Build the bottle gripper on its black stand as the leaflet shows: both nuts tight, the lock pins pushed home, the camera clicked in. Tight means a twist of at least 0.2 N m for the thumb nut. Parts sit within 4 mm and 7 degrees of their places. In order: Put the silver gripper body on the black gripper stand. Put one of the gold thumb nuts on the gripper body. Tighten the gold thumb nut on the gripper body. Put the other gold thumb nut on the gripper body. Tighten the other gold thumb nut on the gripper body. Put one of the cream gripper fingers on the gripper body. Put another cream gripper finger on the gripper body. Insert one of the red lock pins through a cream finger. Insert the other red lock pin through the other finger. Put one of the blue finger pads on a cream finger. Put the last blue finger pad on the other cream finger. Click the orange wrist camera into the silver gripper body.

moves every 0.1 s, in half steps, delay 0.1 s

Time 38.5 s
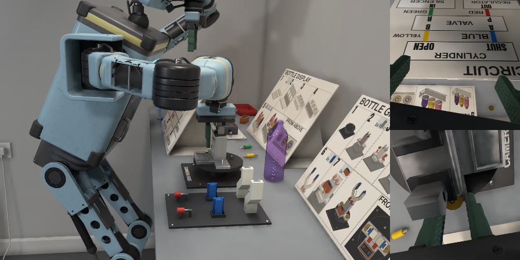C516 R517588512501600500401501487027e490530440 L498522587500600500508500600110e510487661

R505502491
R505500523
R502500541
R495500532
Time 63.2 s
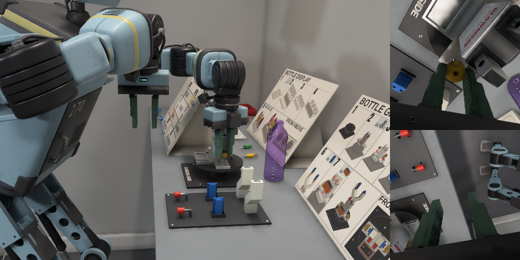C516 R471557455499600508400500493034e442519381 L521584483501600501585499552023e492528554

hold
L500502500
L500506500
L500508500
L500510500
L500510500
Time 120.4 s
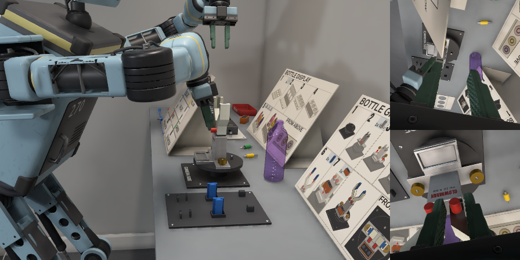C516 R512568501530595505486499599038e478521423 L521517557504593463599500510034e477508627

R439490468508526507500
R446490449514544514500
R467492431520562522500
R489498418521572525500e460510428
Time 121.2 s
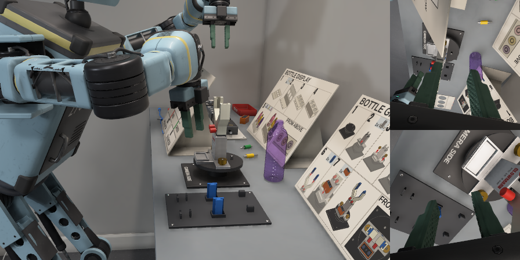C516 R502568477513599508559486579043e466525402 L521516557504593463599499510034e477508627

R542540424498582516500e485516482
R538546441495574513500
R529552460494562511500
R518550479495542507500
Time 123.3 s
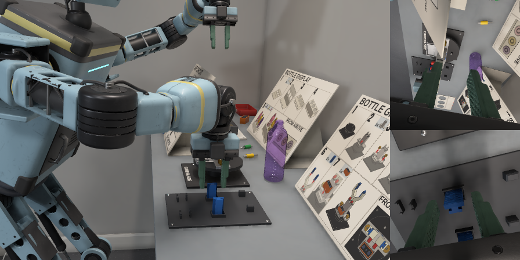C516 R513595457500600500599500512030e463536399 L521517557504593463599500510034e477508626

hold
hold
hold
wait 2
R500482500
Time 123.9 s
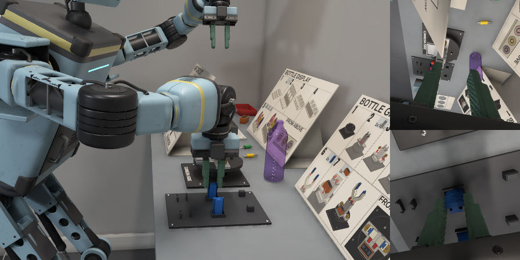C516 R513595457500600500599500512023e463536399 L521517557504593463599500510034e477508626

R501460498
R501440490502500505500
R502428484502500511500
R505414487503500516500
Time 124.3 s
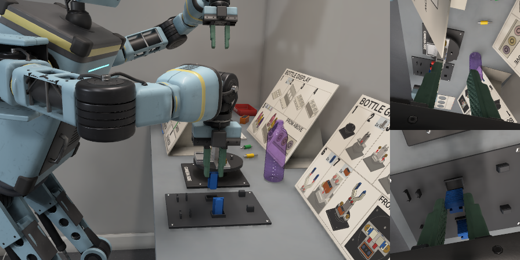C516 R513583455497600501599503512023e463532398 L521517557504593463599500510034e477508626

R508402496502500518500e516454521
R509398510503500516500e521444531
R508400524502500511500e523432538
R509402539e522422546
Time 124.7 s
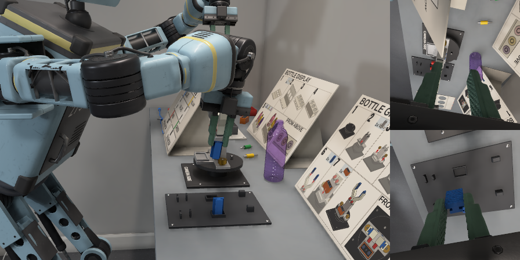C516 R515564456486599503598513513023e466524402 L521516557504593463599500510034e477508626

R512408551e519426549
R514412562500500494500e515432554
R513426571500500489500e511434557
R512432579498500487500e510440561
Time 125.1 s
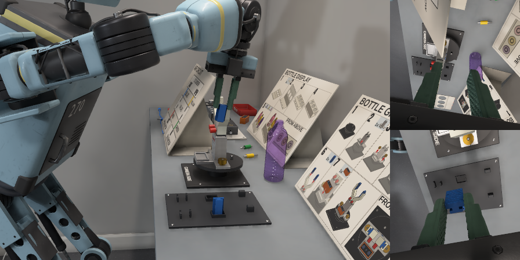C516 R518543470488599503599511513023e471505416 L521517557504593463599500510034e478509626

R511436582499502485500e509450563
R507460575500500487500
R506478560500500489500
R504496536
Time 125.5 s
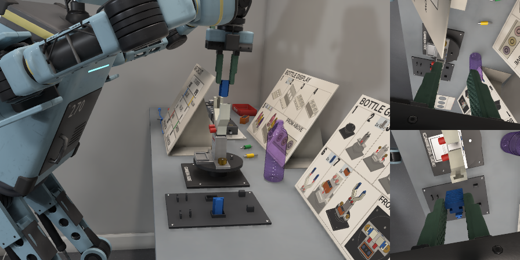C516 R520533486498600502599502512023e473497427 L521517558504593463599500510034e477508626

R503514516499500496500
R501526504501500498500
R501528503
R500518500
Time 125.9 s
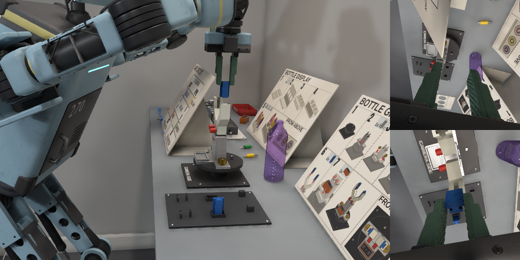C516 R520537488500600502599500512023e474499428 L521517557504593463599500510034e477508626

R500506500
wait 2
R503502499
R503504499
R503508499
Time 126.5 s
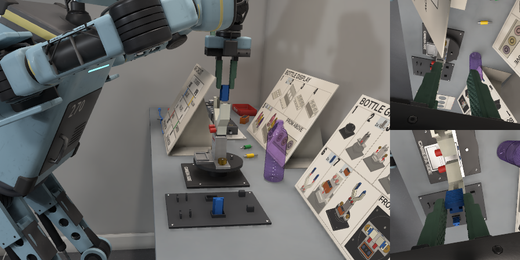C516 R520538488500600502599500512023e474499428 L521517557504593463599500510034e477508626

R502510501
R502510501499500502500
R500510500
R499514502
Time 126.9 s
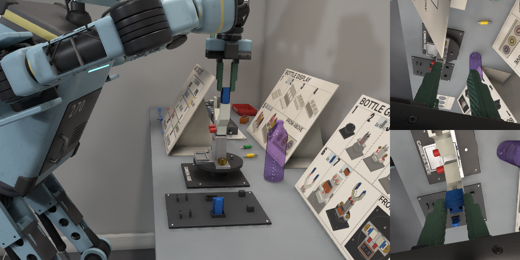C516 R521540488499600502599501512023e474500428 L521517557504593463599500510034e477508626

R499520502500500500500
R500500500
hold
hold
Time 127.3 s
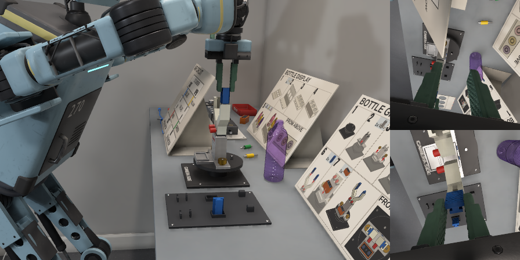C516 R521540488500600502599500512023e474500428 L521517557504593463599500510034e477509626

hold
hold
hold
hold
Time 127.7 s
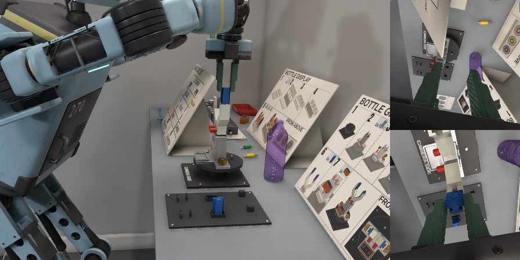C516 R521540488499600502599501512023e474500428 L521517557504593463599500510034e477508626

R499498502
hold
hold
R500502500
R500506500
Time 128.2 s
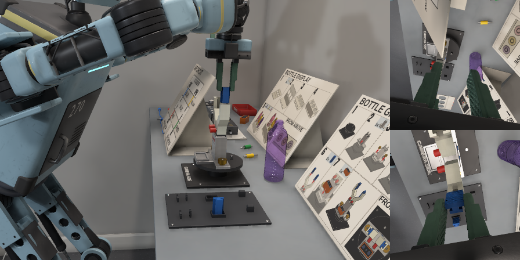C516 R521540488499600502599501512023e474500428 L521517557504593463599500510034e477508626

R500512500
R498512499502500501500
R499512497
R501512498
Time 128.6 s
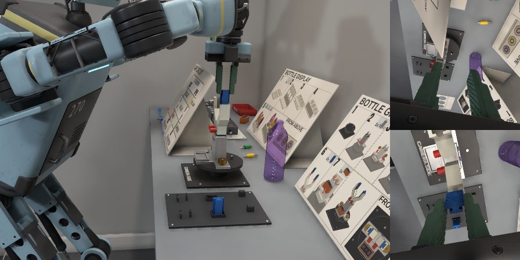C516 R520542488499600503599501512023e474502427 L521517557504593463599500510034e477508626

R501512498
R501512498
R501512498
R501514498
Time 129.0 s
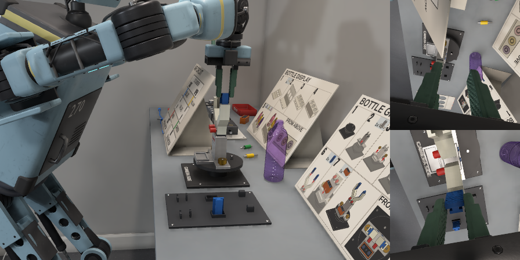C516 R520544488499600503599501512023e475503426 L521517557504593463599500510034e477508626

R501516498
R501518498
R500514500
R500512500
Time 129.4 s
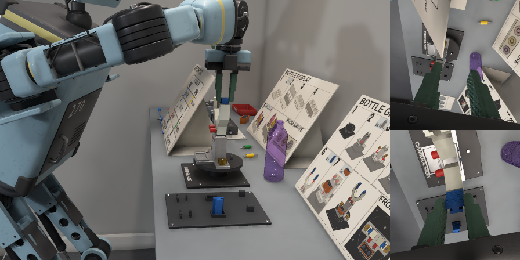C516 R521547488499600503599501512023e475504426 L521517557504593463599500510034e477509626

R500510500
hold
R500506500
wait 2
R500500500500500500500
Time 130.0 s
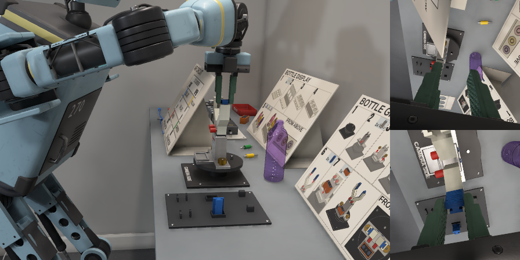C516 R520548488499600503599500512023e475505425 L521517557504593463599500510034e477508626

hold
hold
hold
R500500500500500500515
R500500500500500500513
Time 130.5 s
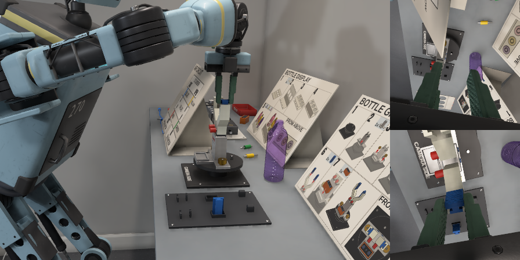C516 R520548488499600503599500512023e475505425 L521517557504593463599500510034e477508626

hold
hold
R500498500
R500486500497500501500
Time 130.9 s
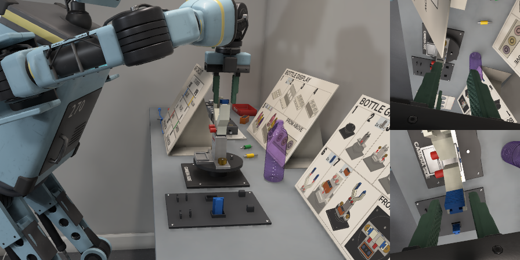C516 R520548488499600503599500512036e475505425 L521517557504593463599500510034e477508626

R501474498
R500474487503500499500
R499486466505500498506
R502500435508500496500
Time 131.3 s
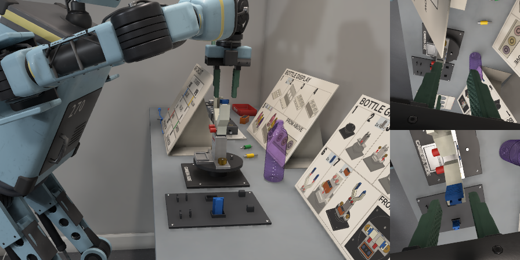C516 R521543486500600504599500512036e475503425 L521517558504593463599500510034e477508626

R501514413510500497500
R498532404510500497500e461524414
R495546402505498498500
R493558406
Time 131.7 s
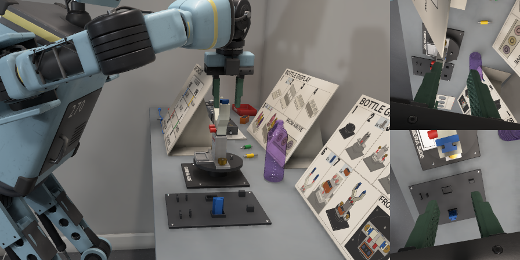C516 R520549465502599510599496512042e466509405 L521517557504593463599500510034e477509626

R495564413
R493574419496500501500
R491582425491500501500
R490588433490500503500
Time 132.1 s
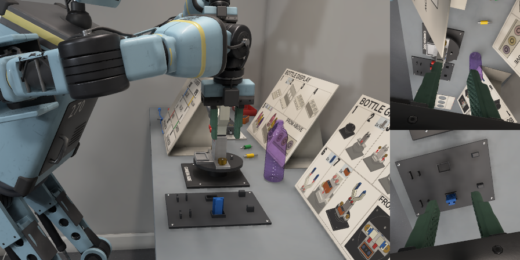C516 R518565447502600507599497513042e458518394 L521517557504593463599500510034e477509626

R489590441490500503500e479530475
R492578457490500503500
R494562475493500502500
R497552490
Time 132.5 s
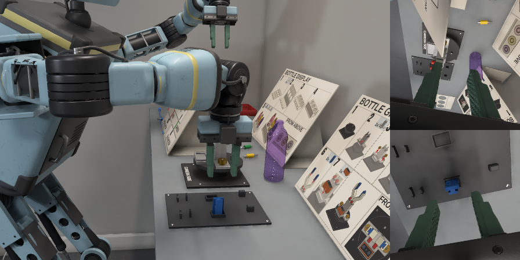C516 R516580438500600501599500513042e455522391 L521517557504593463599500510034e477508627

R501540498
R500522500
R500506500
hold
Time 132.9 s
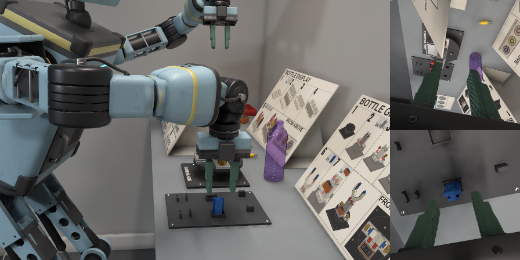C516 R516587437500600501599500513042e455526390 L521517557504593463599500510034e477508627

hold
R497514501
R495528502
R495534502
R498528499
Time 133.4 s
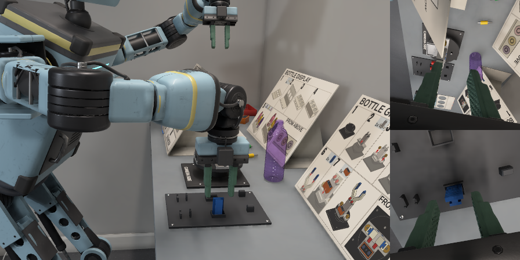C516 R516592437500600501599500513042e455528390 L521517557504593463599500510034e477508627

R498518499
hold
hold
R500498500500500500460
R500498500500500500460
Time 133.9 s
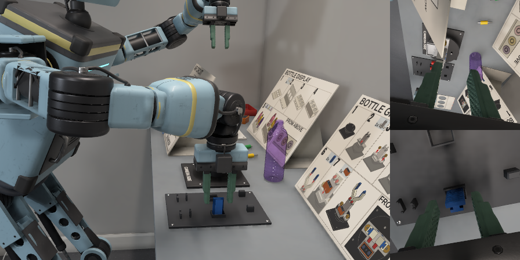C516 R515594437500600501599500513042e455529390 L521517557504593463599500510034e477508627

R502500501500500500465
hold
R500500500
hold
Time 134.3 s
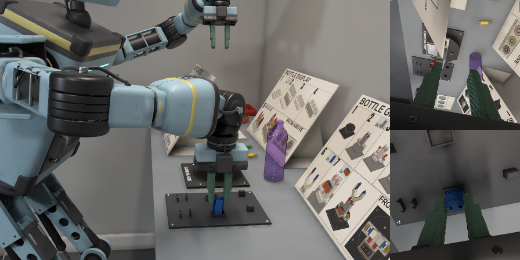C516 R515594437500600501599500513023e455529390 L521517557504593463599500510034e477508627

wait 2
R500482500e500486500
R501464503500496500500e500478500
R506454508499476497500
R511450517498454495500
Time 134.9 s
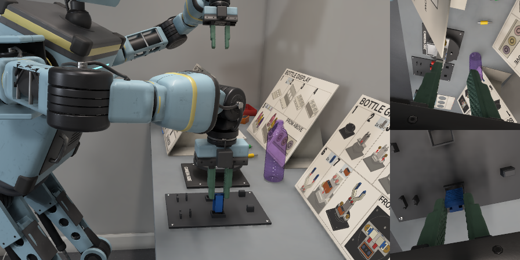C516 R516590437500600501599500514023e455527390 L521517557504593463599500510034e477508627

R518430532496436492500
R522412544494424492500
R522404552493418491500e526454533
R520406558491416490500e525448537
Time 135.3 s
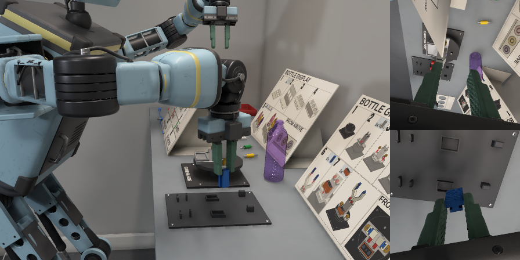C516 R519576444505600499583496556023e458522393 L521517557504593463599500510034e477508626

R518406564490416492500
R517406566489418494500
R513416571486418497500
R512420574486416497500
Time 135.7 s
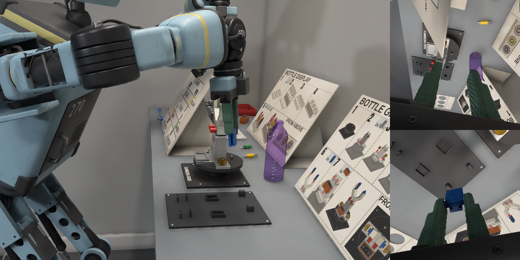C516 R523556457512599497535498594023e464511402 L521517557504593463599500510034e477508626

R507424577487416500500e526458564
R503428575488418504500e523458568
R500436577487418506500e523466572
R496444577489418507500e521470573
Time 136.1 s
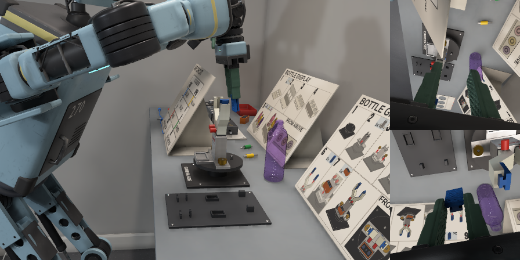C516 R525537475514599496466508594023e472501420 L521516557504593463599500510034e477508626

R489458577490418509500e517478570
R483460577492418510500e509468571
R481468576493418513500e504468572
R481488572493418513500e504476567
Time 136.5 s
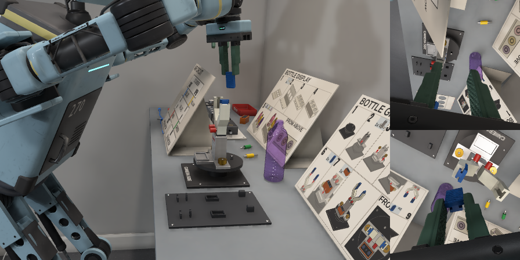C516 R522527492509600496418509556023e474495436 L521517557504593463599500510034e478509626

R481500570498418512500e504486559
R482520563498424512500e510508550
R485538541499442508500e514524526
R493546521501460504500e513526505
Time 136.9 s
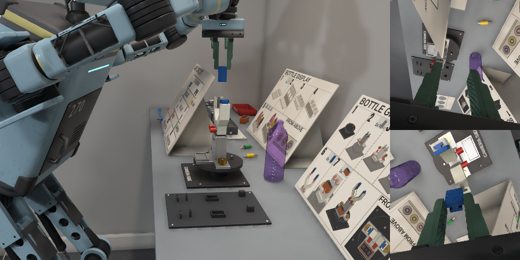C516 R519528505502600497400502507023e475494445 L521517557504593463599500510034e477509626

R498546506501478503500
R500534500
R501520498
R500506500
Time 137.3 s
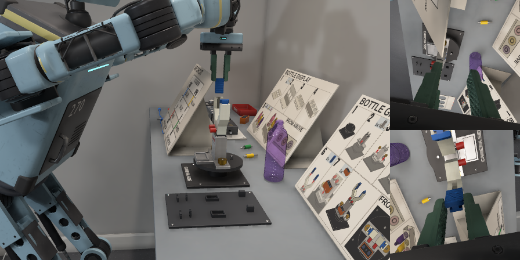C516 R518537508500600497401500488023e478499445 L521517557504593463599500510034e477508626

hold
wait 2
R500502500
R502506501497500501500
R502510501
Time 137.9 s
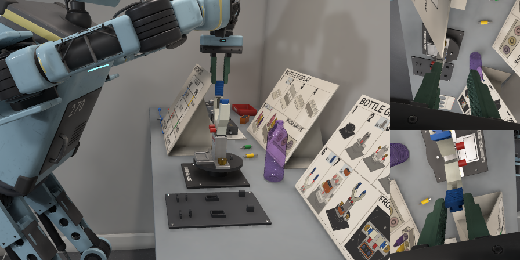C516 R518538508500600497401500488023e478500445 L521517557504593463599500510034e477508627

R500510500
R499510497
R499512497
R500512500
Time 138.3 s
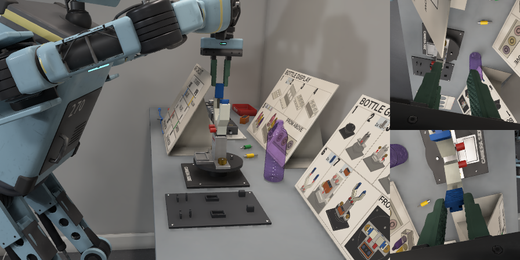C516 R518540508500600496401499488023e478501445 L521517557504593463599500510034e477508627

R502512501
R500512500
R498512499
R498512499
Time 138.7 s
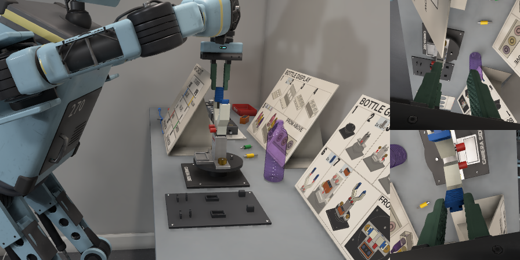C516 R518543508500600496401499488023e479502444 L521517557504593463599500510034e477508627

R501512498
R501512498
R500512500
R498510499
